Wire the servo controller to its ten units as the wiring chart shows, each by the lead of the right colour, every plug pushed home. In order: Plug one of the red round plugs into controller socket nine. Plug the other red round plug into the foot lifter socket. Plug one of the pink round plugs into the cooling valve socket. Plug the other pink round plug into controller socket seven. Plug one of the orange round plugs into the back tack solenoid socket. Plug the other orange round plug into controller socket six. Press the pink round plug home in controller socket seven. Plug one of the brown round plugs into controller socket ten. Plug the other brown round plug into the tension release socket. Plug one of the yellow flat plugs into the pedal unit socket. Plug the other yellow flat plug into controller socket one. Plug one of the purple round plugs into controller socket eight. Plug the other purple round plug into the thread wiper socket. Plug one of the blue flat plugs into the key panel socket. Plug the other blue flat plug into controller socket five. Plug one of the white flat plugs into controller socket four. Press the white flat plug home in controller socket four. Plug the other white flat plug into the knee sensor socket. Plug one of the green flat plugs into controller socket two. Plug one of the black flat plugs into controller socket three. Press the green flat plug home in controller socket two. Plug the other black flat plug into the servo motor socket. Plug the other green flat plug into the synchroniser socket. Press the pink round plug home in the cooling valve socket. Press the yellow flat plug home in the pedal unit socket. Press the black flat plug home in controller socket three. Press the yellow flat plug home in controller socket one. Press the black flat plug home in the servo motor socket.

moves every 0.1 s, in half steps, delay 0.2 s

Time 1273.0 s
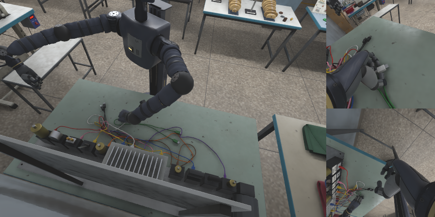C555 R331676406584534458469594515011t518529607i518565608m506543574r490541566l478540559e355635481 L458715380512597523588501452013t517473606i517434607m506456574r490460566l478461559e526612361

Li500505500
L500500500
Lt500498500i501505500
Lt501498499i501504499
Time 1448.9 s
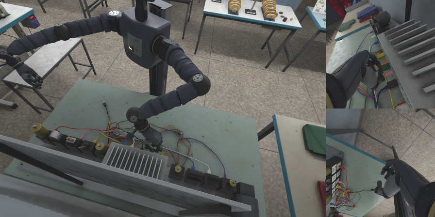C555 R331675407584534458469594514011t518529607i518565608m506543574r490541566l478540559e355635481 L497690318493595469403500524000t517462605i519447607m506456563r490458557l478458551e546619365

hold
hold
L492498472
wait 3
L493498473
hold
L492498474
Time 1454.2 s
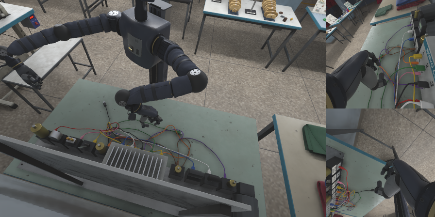C555 R331676406584534458469594515011t518529607i518565608m506543574r490541566l478540559e355635481 L494675348509596475406500467013t517473606i517433608m507457575r490460566l479461560e539611364

L474502531506464500500
L472504528506464497500
L469506525506464497500
L465508524506464500500
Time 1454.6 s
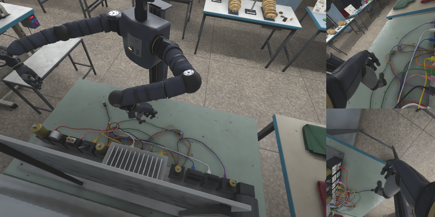C555 R331676406584534458469594515011t518529607i518565608m506543574r490541566l478540559e355635481 L489676355516597482418503443013t517473606i517433608m507457575r490460566l479461560e532611362

L465506524506464500500
L466506525504464499500e473498496
L467506527504464499500e476498498
L469506525504464499500
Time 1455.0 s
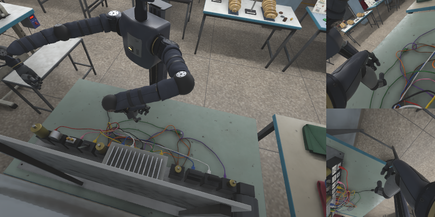C555 R331676406584534458469594515011t518529607i518565608m506543574r490541566l478540559e355635481 L481677360521597491436506423013t517473606i517433608m507457575r490460566l479461560e525612361

L467506524504464499500
L467506524504464499500
L470508524504464499500
L470508524506464500500
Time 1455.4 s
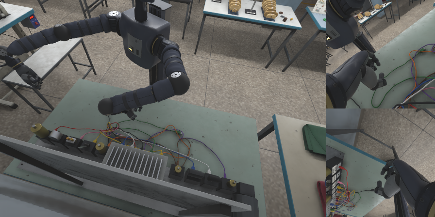C555 R331676406584534458469594515011t518529607i518565608m506543574r490541566l478540559e355635481 L474679366524597500459510409013t517473606i517433608m507457575r490460566l479461560e521613360

L469508522506464500500
L469508522504464499500
L469508525504464499500
L469508528504464499500
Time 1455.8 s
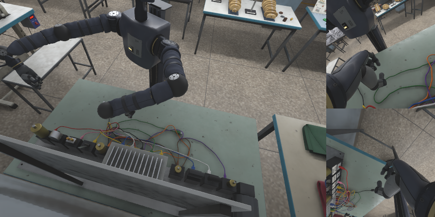C555 R331676406584534458469594515011t518529607i518565608m506543574r490541566l478540559e355635481 L468680371524597509485513402013t517473606i517433608m507457575r490460566l479461560e520615360

L467506527506462500500
L469506525506462500500
L470508524503464500500e511500500
L470508524503464500500
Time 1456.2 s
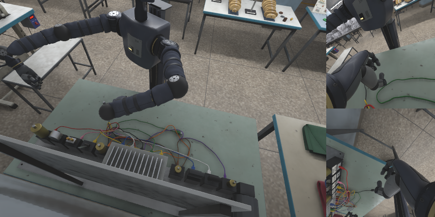C555 R331676406584534458470594515011t518529607i518565608m506543574r490541566l478540559e355635481 L460682377522596519513517402013t517473606i517433608m507457575r490460566l479461560e522617360

L470508524504464501500
L470510521504464501500
L469510520504464504500
L467510518503464506500
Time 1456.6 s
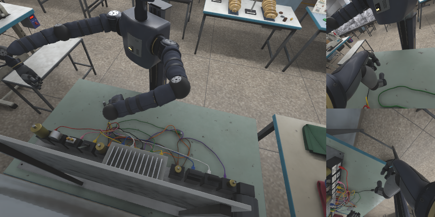C555 R331676406584534458470594515011t518529607i518565608m506543574r490541566l478540559e355635481 L454684383516595527538519409013t517473606i517433608m507457575r490460566l479461560e524617360

L467510518501464504500
L469510520501464504500
L470512518503464506500
L470514515503464506500
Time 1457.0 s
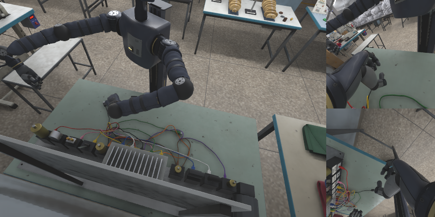C555 R331676406584534458470594515011t518529607i518565608m506543574r490541566l478540559e355635481 L446686387505595531560522423013t517473606i517433608m507457575r490460566l479461560e528619360

L470514515501462504500
L470512518503464503500
L470510518503464503500
L469512517501464504500
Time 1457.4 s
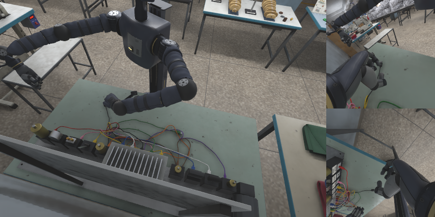C555 R331676406584534458469594515011t518529607i518565608m506543574r490541566l478540559e355635481 L439689390494594533578525442013t517473606i517433608m507457575r490460566l479461560e531620360

L469512517501464504500
L469512517501464504500
L469512517503464503500
L467514518501464501500
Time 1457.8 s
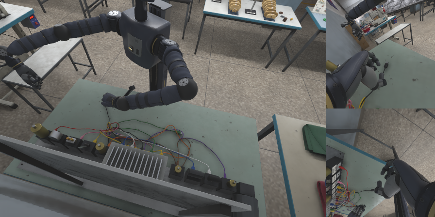C555 R331676406584534458469594515011t518529607i518565608m506543574r490541566l478540559e355635481 L432691394483594531590528465013t517473606i517433608m507457575r490460566l479461560e531619360

L467516518501464499500
L470518518503464497500
L473520515503466494500
L474520514501468490500
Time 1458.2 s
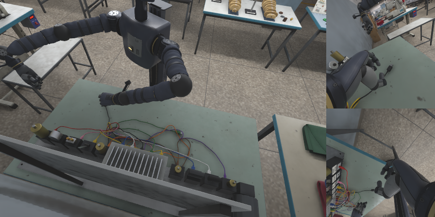C555 R331676406584534458469594515011t518529607i518565608m506543574r490541566l478540559e355635481 L425695397476593528596527491013t517473606i517433608m507457575r490460566l479461560e521612360

L477522514501470487500e419462515
L480524514501472487500e429476514
L483524511501474487500e435484514
L484524507500476486500e439488515
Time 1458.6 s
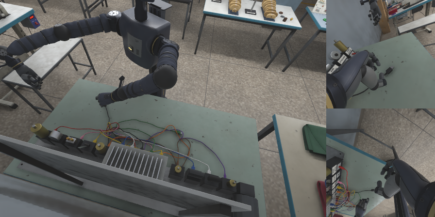C555 R331676406584534458470594515011t518529607i518565608m506543574r490541566l478540559e355635481 L420700400478594525597519513013t517473606i517433608m507457575r490460566l479461560e505605363

L486524508502478484500e445496515
L486524508503478486500e450500512
L486522508503478486500e455504511
L490522507503480489500
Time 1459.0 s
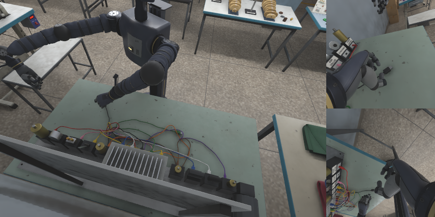C555 R331676406584534458469594515011t518529607i518565608m506543574r490541566l478540559e355635481 L417705402484596523595508530013t517473606i517433608m507457575r490460566l479461560e493604366

L494518506501484490500
L494512503500488494500e482508504
L494508503500490497500e493512499
L499504501e499508499
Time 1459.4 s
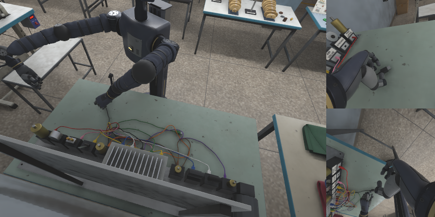C555 R331676406584534458470594515011t518529607i518565608m506543574r490541566l478540559e355635481 L415709403488597523591501541013t517473606i517433608m507457575r490460566l479461560e487605367

hold
hold
hold
L500502500
L500504500501500499500e506510494
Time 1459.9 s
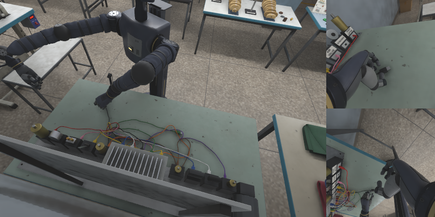C555 R331676406584534458469594515011t518529607i518565608m506543574r490541566l478540559e355635481 L415710403488597523590501544013t517473606i517433608m507457575r490460566l479461560e486606367

L499504499e509516492
L500506500e509518492
L501506501e506518492
L501506501500498500500e509518492
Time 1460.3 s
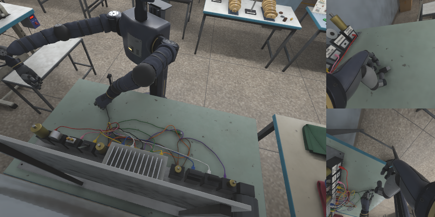C555 R331676406584534458469594515011t518529607i518565608m506543574r490541566l478540559e355635481 L415711403489597523590500544013t517473606i517433608m507457575r490460566l479461560e488609366

L500506500e509518492
L503508500e509518492
L500504500e507516493
L500506500e509518494
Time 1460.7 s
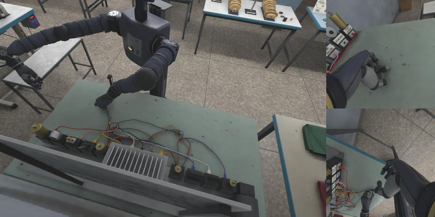C555 R331676406584534458470594515011t518529607i518565608m506543574r490541566l478540559e355634481 L415712403489597523590500545013t517473606i517433608m507457575r490460566l479461560e489612364

L500506500500498500500e509518494
L500506500e509518494
L500504500e509518494
L500504500e509518494
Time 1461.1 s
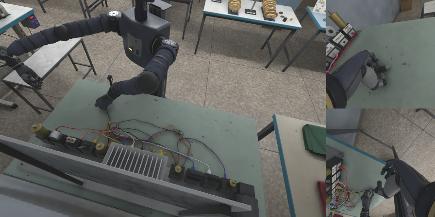C555 R331676406584534458469594515011t518529607i518565608m506543574r490541566l478540559e355635481 L415713403489597523589500545013t517473606i517433608m507457575r490460566l479461560e491616363

L500506500e509518494
L500506500e509520494
L500504500e509518494
L500504500e507518496
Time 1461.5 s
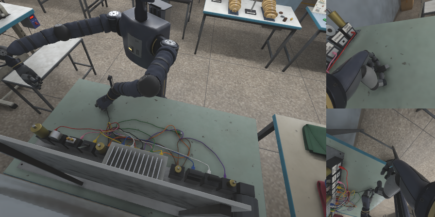C555 R331676406584534458470594515011t518529607i518565608m506543574r490541566l478540559e355635481 L415714403489597523589500545013t517473606i517433608m507457575r490460566l479461560e493620362

L500506500e511518494
L500506500e510520496
L500506500e510518496
R500500500 L500500500e496496501
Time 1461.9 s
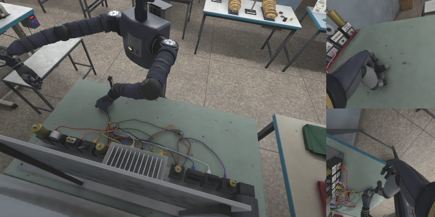C555 R331676406584534458470594515011t518529607i518565608m506543574r490541566l478540559e355635481 L415715403489597523589500545013t517473606i517433608m507457575r490460566l479461560e495624361

hold
hold
hold
hold
